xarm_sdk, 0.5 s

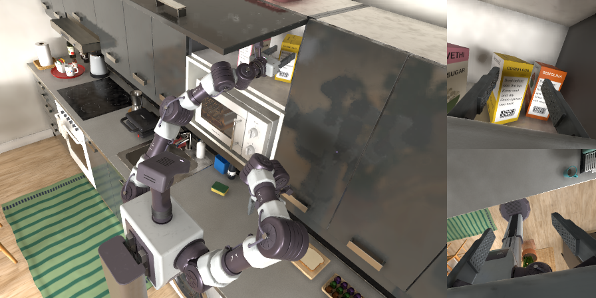R 327 -211 579, 0 0 -100, 0 -100 0, 104. L 678 101 1009, 98 5 18, 5 -100 0, 75. Camera -297 -600 1459, 55 55 -63, 75 -66 9
right.set_servo_cartesian([327.3, -211.2, 579.1, -179.8, 0.0, 0.0])
right.set_gripper_position(850)
left.set_servo_cartesian([678.0, 101.3, 1009.5, -1.1, -79.8, -176.0])
left.set_gripper_position(613)

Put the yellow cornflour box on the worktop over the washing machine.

right.set_servo_cartesian([327.9, -210.9, 579.0, -179.9, 0.0, 0.0])
left.set_servo_cartesian([699.7, 116.7, 999.6, -0.9, -74.4, -169.6])
left.set_gripper_position(850)
